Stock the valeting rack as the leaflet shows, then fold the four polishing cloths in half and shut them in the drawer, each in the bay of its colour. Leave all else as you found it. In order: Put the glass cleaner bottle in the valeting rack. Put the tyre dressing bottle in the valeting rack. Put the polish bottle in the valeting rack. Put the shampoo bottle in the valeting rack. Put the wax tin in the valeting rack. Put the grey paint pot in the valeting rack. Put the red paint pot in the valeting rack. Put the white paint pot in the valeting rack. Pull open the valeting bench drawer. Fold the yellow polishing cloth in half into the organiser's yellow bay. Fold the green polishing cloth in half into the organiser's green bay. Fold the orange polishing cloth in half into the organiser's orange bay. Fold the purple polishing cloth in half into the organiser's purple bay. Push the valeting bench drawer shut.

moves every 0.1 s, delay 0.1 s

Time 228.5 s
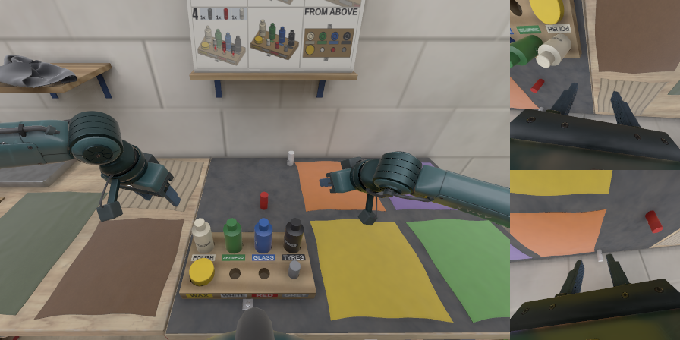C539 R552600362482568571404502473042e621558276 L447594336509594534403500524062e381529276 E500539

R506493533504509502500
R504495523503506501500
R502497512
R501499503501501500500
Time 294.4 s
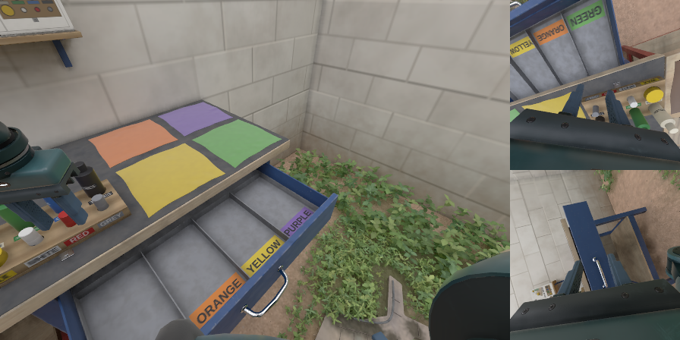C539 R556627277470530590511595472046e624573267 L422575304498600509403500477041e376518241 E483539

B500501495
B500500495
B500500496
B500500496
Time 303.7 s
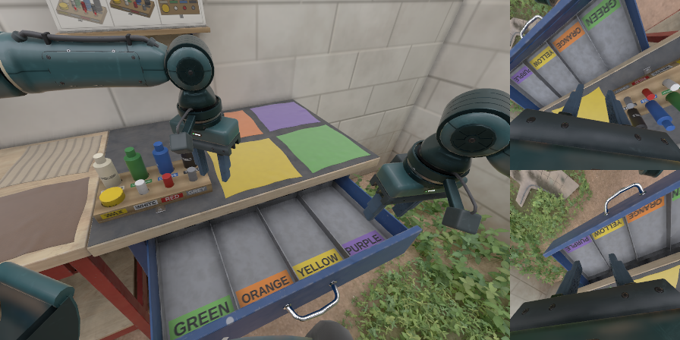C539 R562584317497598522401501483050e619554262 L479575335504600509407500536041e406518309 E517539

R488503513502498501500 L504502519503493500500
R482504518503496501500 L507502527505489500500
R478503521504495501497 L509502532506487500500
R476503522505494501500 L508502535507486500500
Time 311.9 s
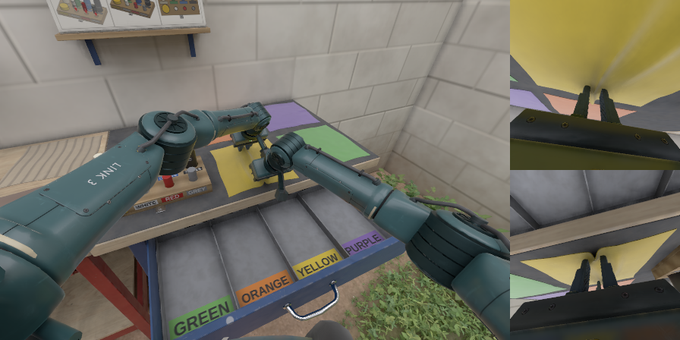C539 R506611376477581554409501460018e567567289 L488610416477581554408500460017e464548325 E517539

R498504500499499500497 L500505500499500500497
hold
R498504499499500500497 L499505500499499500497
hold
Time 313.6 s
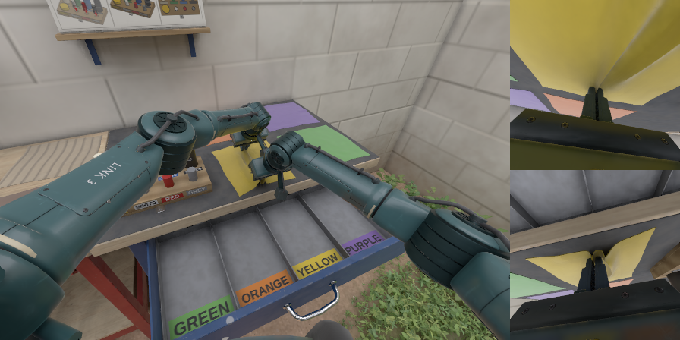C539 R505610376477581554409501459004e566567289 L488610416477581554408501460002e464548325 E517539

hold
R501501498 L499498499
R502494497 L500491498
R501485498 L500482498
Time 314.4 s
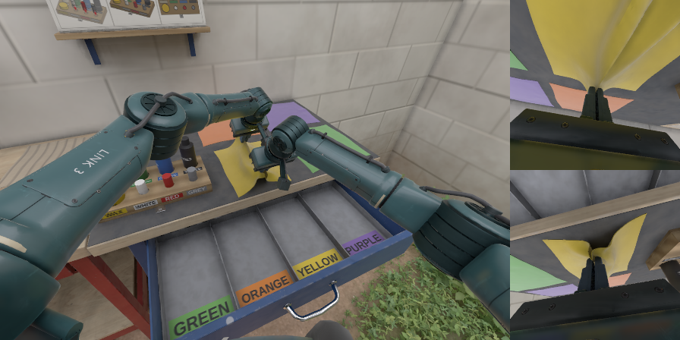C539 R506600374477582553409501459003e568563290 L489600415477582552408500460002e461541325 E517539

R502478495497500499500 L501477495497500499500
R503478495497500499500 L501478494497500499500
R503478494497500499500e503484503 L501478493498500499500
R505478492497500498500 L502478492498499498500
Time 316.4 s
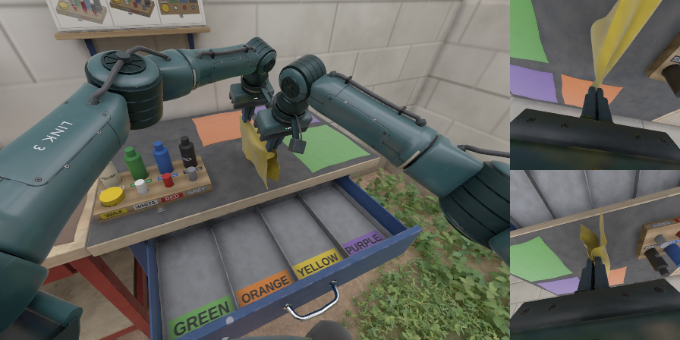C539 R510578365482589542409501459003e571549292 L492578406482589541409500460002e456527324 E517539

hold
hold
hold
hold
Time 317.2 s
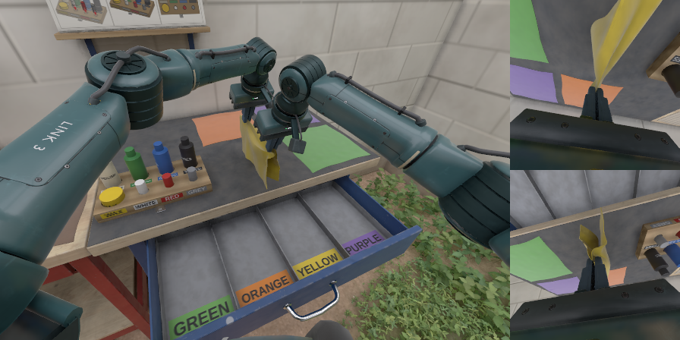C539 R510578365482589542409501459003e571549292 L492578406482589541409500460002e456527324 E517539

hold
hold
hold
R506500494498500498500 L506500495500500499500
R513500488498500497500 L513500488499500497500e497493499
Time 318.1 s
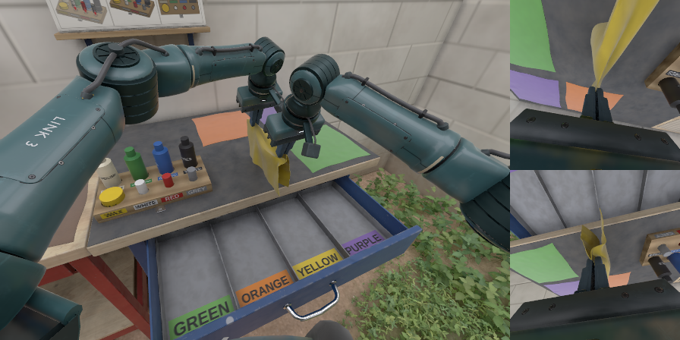C539 R518578358487591539409505459003e579549290 L500578399487591538409504460002e455525324 E517539

R527501476496500495500e524498491 L526500476497501495500
R527501476496500495500 L525499476497501495500
R527500476497500494500 L525499477497500494500
R525500476497500494500 L525500478497500494500
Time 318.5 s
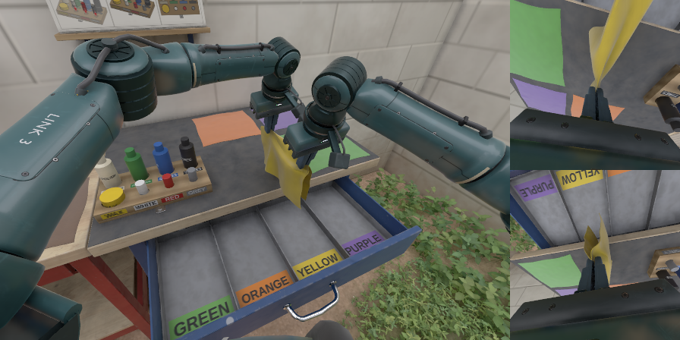C539 R529578348495593535409510459003e589550286 L511578388495594535409509460002e455523324 E517539

R527500478497501494500 L528501480498500494500e507498498
R530500481497501494500 L530502482499501494500e510498498
R532501485498501493500 L532503485499501494500
R532503487499501493500e521495486 L534504487500501493500
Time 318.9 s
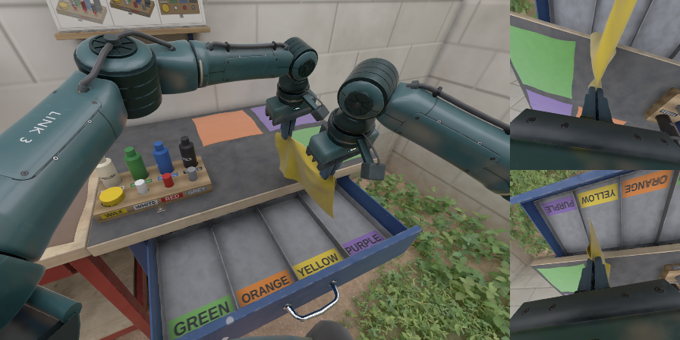C539 R541578339503595532410517460003e598549282 L523578380503595531410516460002e458522323 E517539

R532504488499501493500e523488484 L534506488500500493500
R532504487499501493500e523487483 L533505487500501493500
R533503487499501493500e519492484 L534504488500501493500
R533504488499501493500 L533504490500500493500
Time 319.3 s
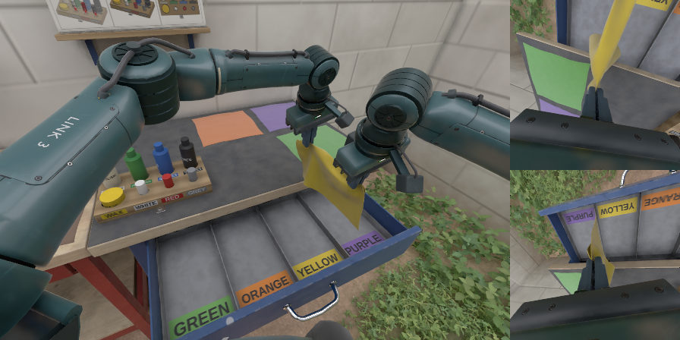C539 R555579334513594532412526461003e607545275 L537580374512594531411524461002e464524322 E517539

R531505490499500494500 L531505491500500493500
R529510491499500494500 L528511491500501493500
R523517495500501494500 L522516496501501494500
R516525497501501495500 L516524499501500495500
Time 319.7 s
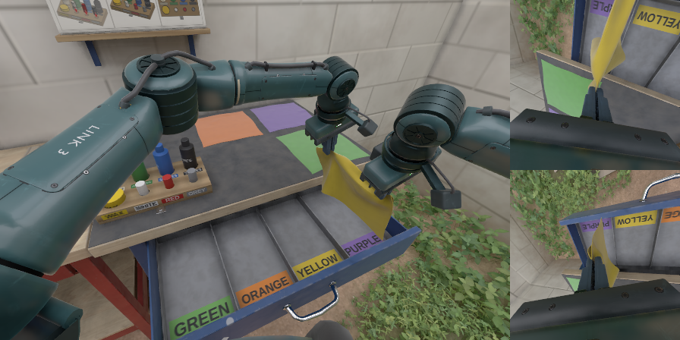C539 R570584329523592531415535461003e616548267 L551584369523592530414534462002e471530322 E517539

R511529501501500496500 L511530502502500495500
R509531504501500496500 L509532504502500496500
R509532504501500496500 L509532504502500496500
R509530503501500496500 L510530503502500496500
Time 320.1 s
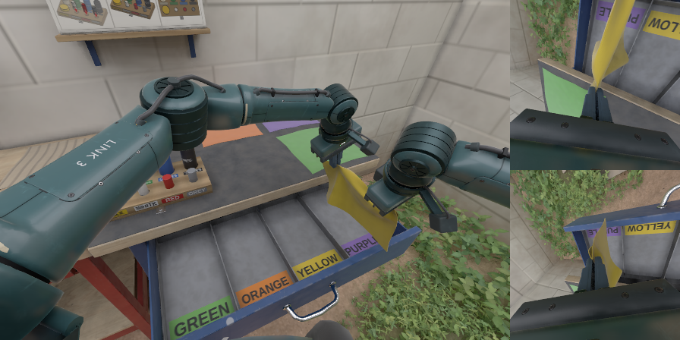C539 R574595330528590533417540462003e617552265 L556595370528591532416539463002e473536322 E517539

R507524502501500497500e500507499 L507524503e505512498
R505516502501500498500 L504517502501500498500
R503508501 L502508501
hold
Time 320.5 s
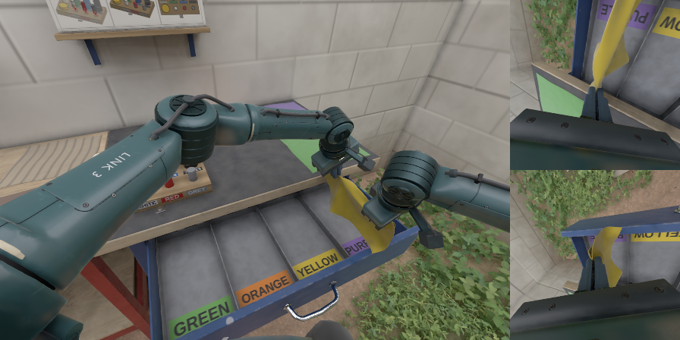C539 R577604331532588534419544462003e617554264 L559605371532589534417543464002e475541321 E517539

L499500501
hold
hold
hold
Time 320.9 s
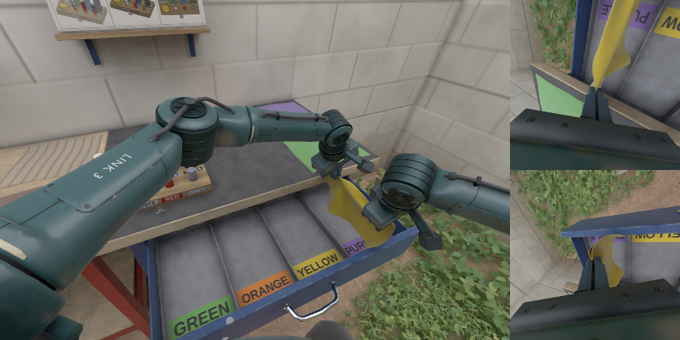C539 R578605331532588534419544462003e617555264 L559605371532589534418544464002e475541321 E517539

hold
hold
hold
hold
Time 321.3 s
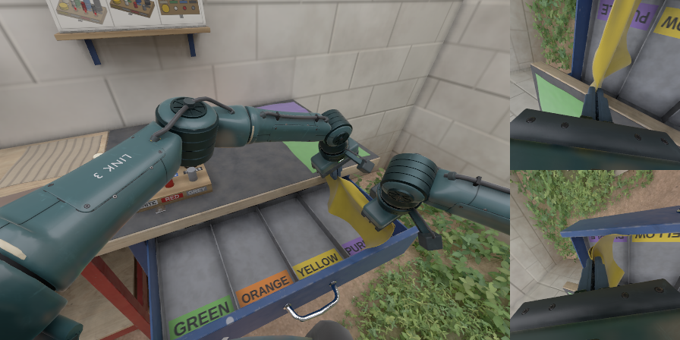C539 R577605331532588534419544462003e617555264 L559605371532589534418544464002e475541321 E517539

hold
hold
hold
hold
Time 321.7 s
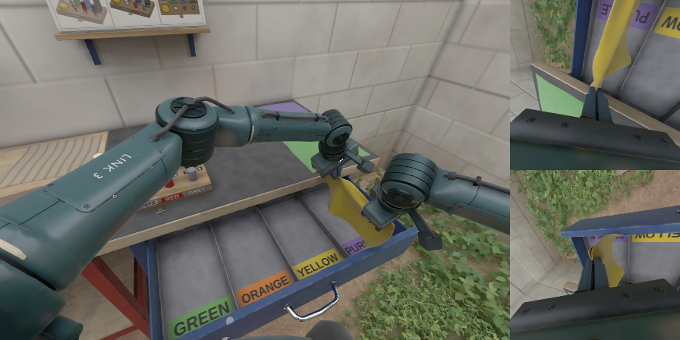C539 R577605331532588534419544462003e617555264 L559605371532589534418544464002e475541321 E517539

hold
hold
E502504
E511522
E525551
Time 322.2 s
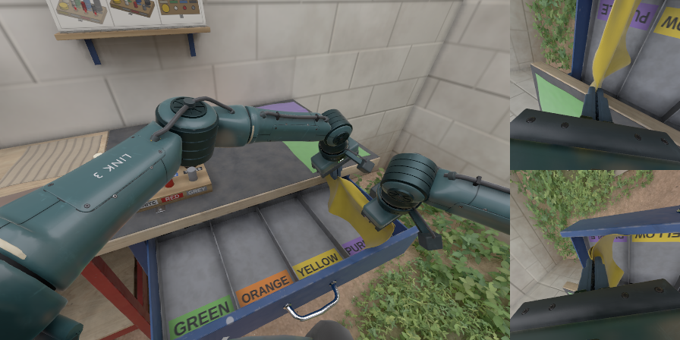C539 R578605331532588534419544463003e617555264 L559605371532589534418544464002e475541321 E517539

E539581
E547598
E545594
E533569
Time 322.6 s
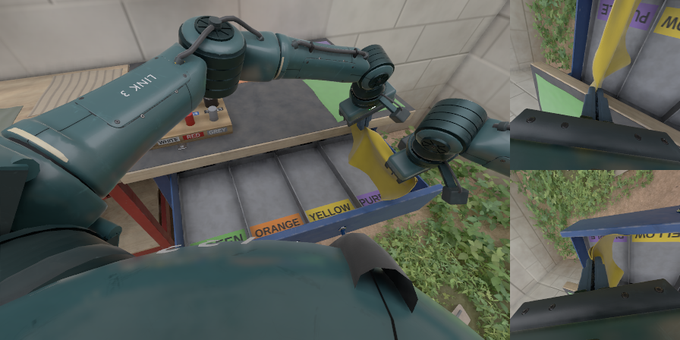C555 R591599323537588530414544474003e621549251 L578599365536589529413544475002e488535327 E525555

hold
hold
hold
hold
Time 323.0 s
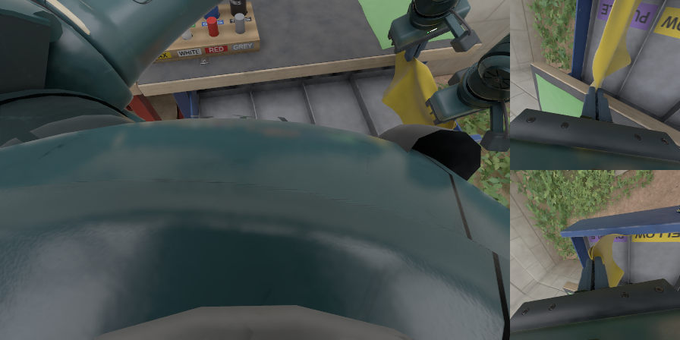C569 R601595316540588525412544484003e622545241 L593595359539589525411544485002e499531332 E531568

hold
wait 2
E493489
E478464
E458433
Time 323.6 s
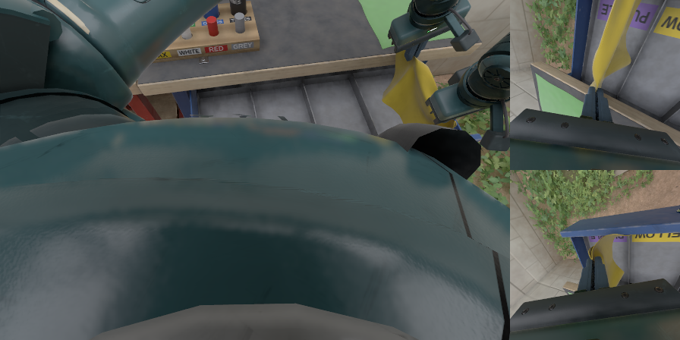C568 R600595316539588526412544483003e622545242 L591595360539589525411544484002e498531332 E531568

E444411
E442407
E454426
hold
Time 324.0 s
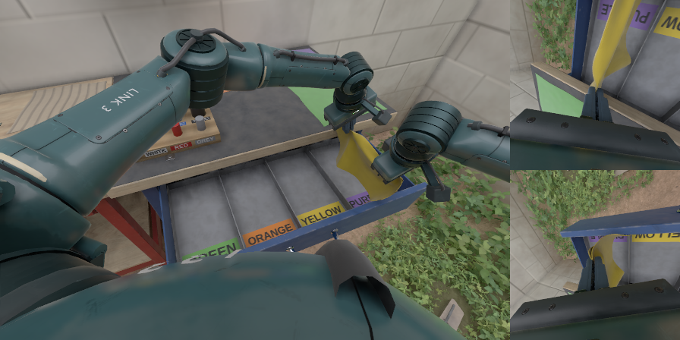C548 R579602331533588534418544464003e618552264 L561602371533589533417544465002e477538323 E518547

hold
hold
hold
hold
hold
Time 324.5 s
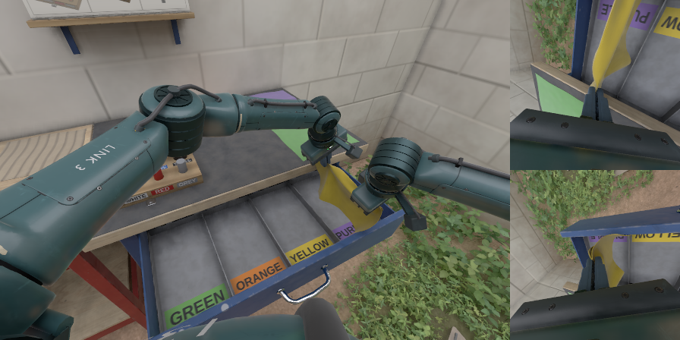C541 R572604335530588536420544459003e615554270 L552604374530589535419544460002e470540320 E514541

hold
R500500500 L499500501
R499500502 L498500503 B498498500
R497500505 L497500506 B496495500
R495499507 L495499508 B494493500
R494499509 L494499509 B492492500
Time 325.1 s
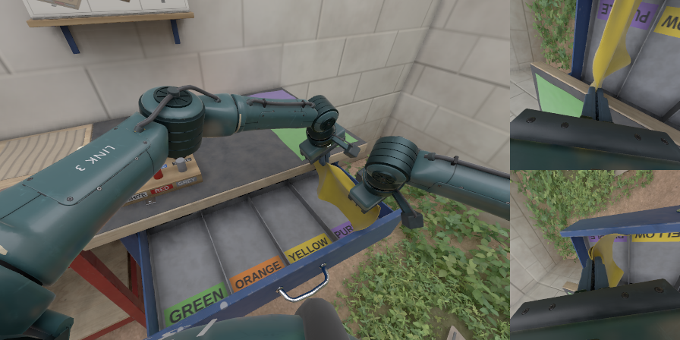C541 R571604336530588536421544458003e614554271 L551604375530589535419544460002e470541321 E514541

R493500511 L492500511 B491491500
R493500511 L492500512 B490490500
R493500511 L493500512 B491490500
R494500510 L493500511 B491490500
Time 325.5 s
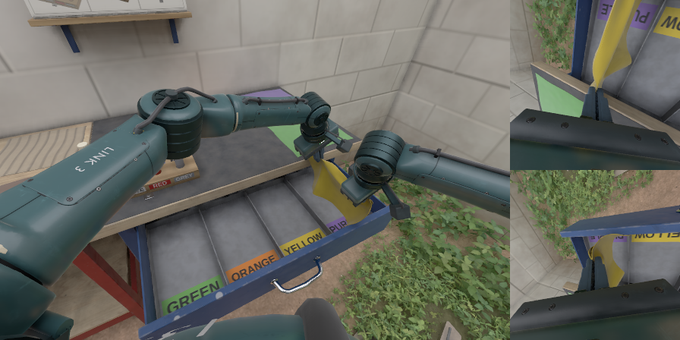C541 R568604341530588536420544459003e610554276 L547604381530589535419543460002e469542321 E514541

R494499509 L494500510 B493492500
R496499507 L496500507 B494494500
R497500504 L497500505 B497496500
hold
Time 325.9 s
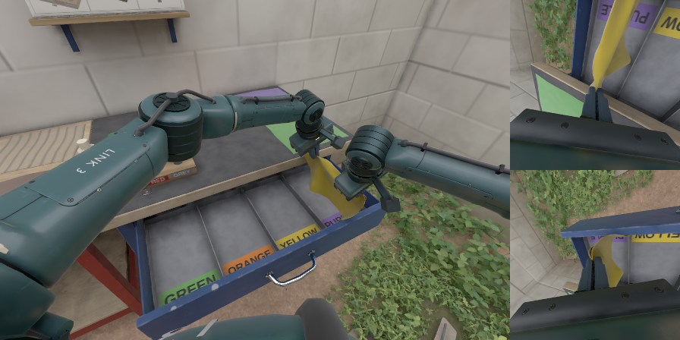C541 R566604344530588536420544458003e607554278 L546604383530589535419543460002e469543321 E514541

hold
hold
hold
hold
R500500500 L500500500
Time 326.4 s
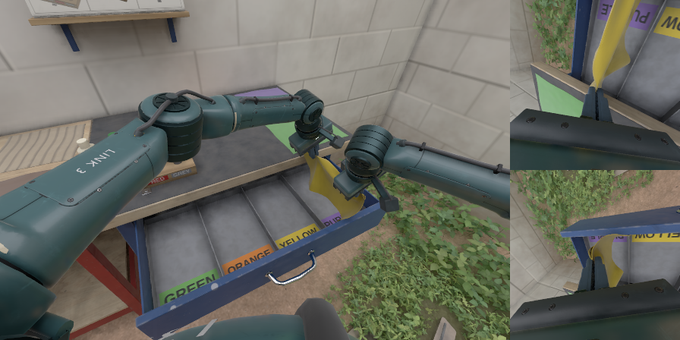C541 R566604344530588536421544459003e607554278 L545604384530589535419544460002e469543321 E514541

hold
hold
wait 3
R499503504501500499500 L499501503500500499500
R497507509501500498500 L498503506501500498500
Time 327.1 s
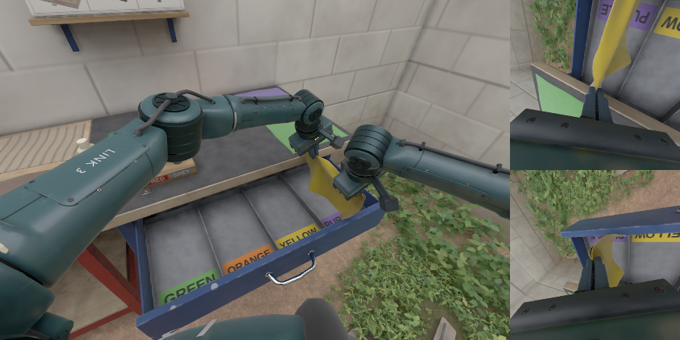C541 R566604345531588536421544459003e607555278 L545604384530588535419544460002e469543321 E514541

R496513509501500498500 L498506507501499498500
R497517506501500498500 L498509506501499498500
R498521502 L500511503
R498522500 L500512501501500499500
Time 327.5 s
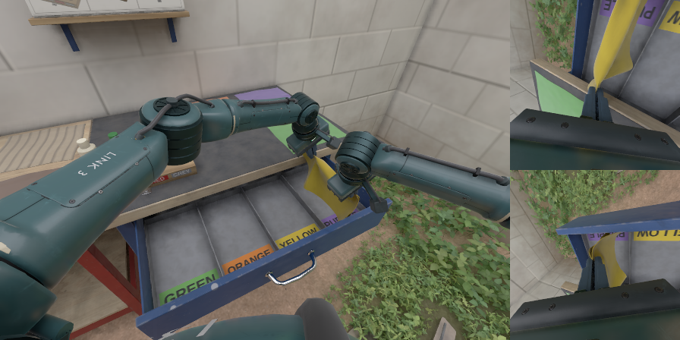C541 R564609348533587537422547459003e604557280 L545607386532587537421546460002e469545321 E514541

R498523499 L500513499
R498523499 L499514499
R499523500 L499513499
R499523499 L499512499
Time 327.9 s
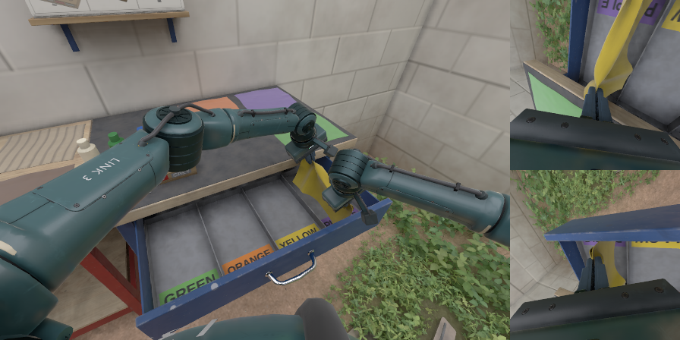C541 R564618348533587537422547459003e602562280 L544612386533587537421547460002e469549320 E514541

R500518498 L500510499
R500513498 L501507499
hold
L500501500
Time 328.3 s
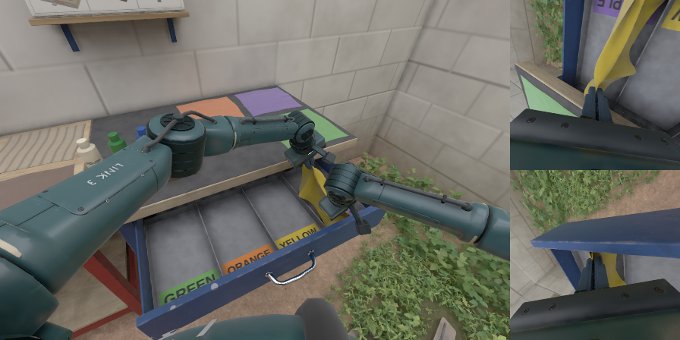C541 R563626347533587538422547459003e601565279 L545617385533587537421547460002e469551320 E514541

hold
hold
hold
hold
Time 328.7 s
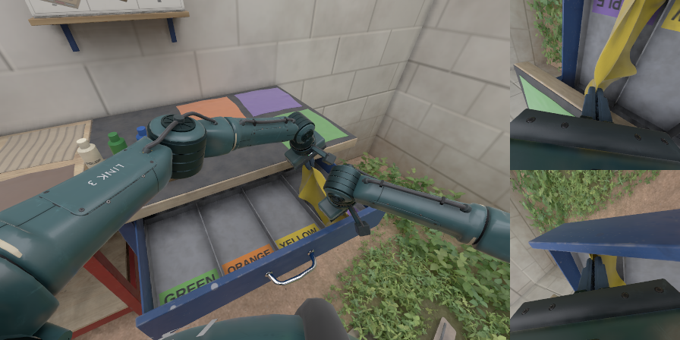C541 R563627347533587538422547459003e601566279 L545617385533587537421547460002e469551320 E514541

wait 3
R502500498 L501499499
R503500496 L502499497
R504500494 L503500495
R503500493e505496498 L503500494
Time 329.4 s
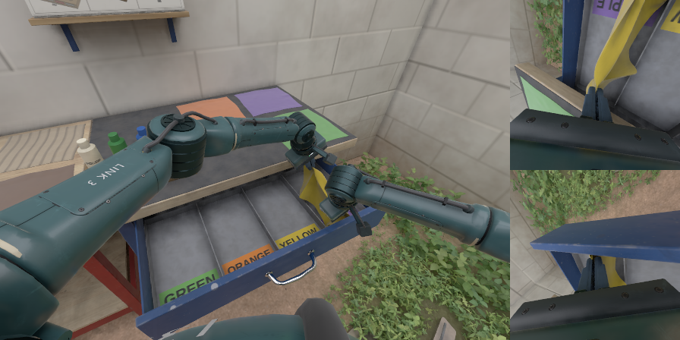C541 R564626346533587538422547459003e602566278 L545617384533587537421547460002e469551320 E514541

R504500492 L504500493
R504499492 L503499493
R504500492 L503499493
R505501491 L503499493
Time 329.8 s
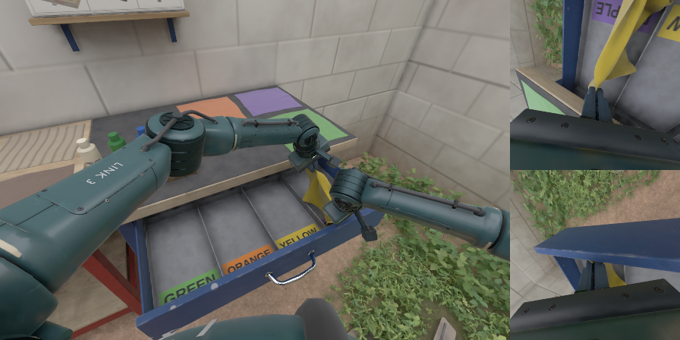C541 R565626344533587538422547459003e604564277 L547617382533587537421547460002e469550320 E514541

R505502490 L504500492
R505502490 L504500492
R505502490 L504500492e502495501
R505502490 L504501492
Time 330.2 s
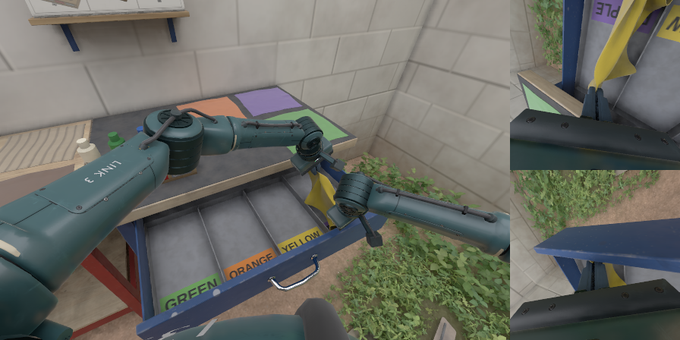C541 R567626341533586538422547459003e607564275 L548617378533587537421547460002e468549320 E514541

R505502490 L504500492
R505502491 L503499493
R504501493 L502500495
R504501494 L502500497
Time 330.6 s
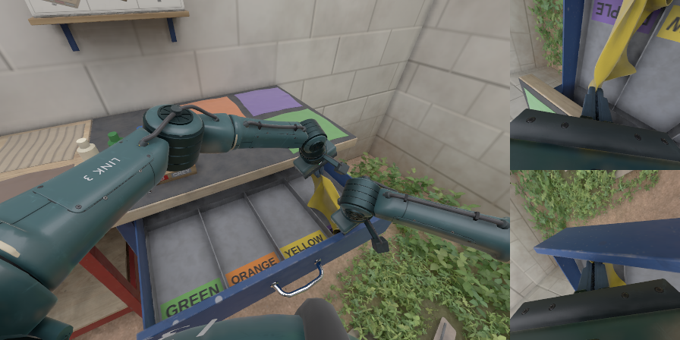C541 R569626338533586538422547459003e609564273 L550617375533587537421547460002e468548321 E514541

L502500498
hold
R501501498
hold
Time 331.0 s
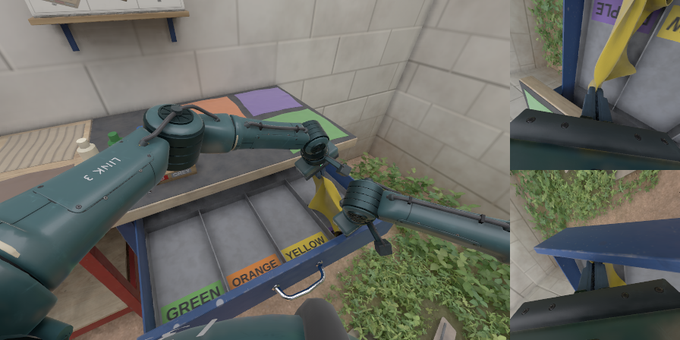C541 R569626337533587538422547459003e610564272 L550617374533587537421547460002e469547321 E514541

hold
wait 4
R501501499 L500500501
R500498503500501499500 L498501505
R498494509500501498500 L496503511501500498500
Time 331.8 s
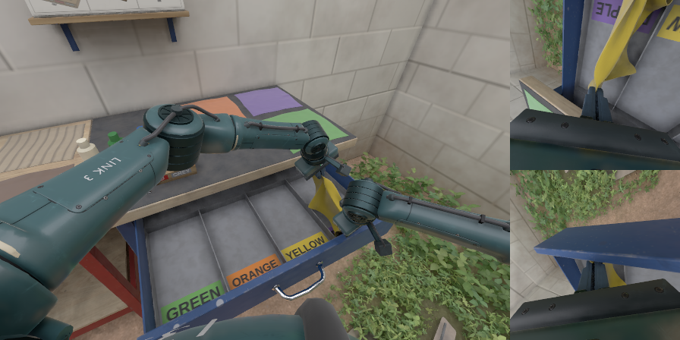C541 R569626337533586538422548460003e610564272 L550617374533587537421547460002e469548321 E514541

R496490514501500497500 L495504517502500497500
R495489517501500497500 L494504520502500497500
R494489515501500497500 L493505517501500497500
R492491512501500497500 L491507513501500498500
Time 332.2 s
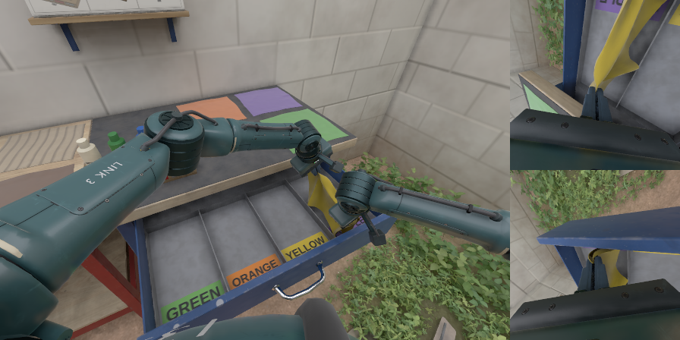C541 R568623342536585539423551460003e606563276 L548618381536585539423550461002e468551320 E514541

R487498505500500500500 L487509504500500500500
R483505498499500502500 L484510496499500502500
R482510493498500503500 L482511492498500503500
R480512491498500503500 L481511491497501503500e485497504
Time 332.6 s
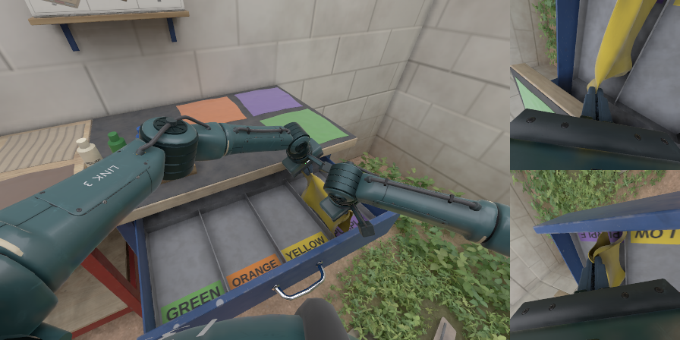C541 R563622344537585538424551460003e602563279 L543622383536585539423551461002e464553321 E514541

R480512491498501503500 L480512491497501503500
R479511491498500503500 L480511491498500503500
R480511491497500504500e491506503 L481513490498500503500
R480511491497500504500e491505503 L481513491497500504500
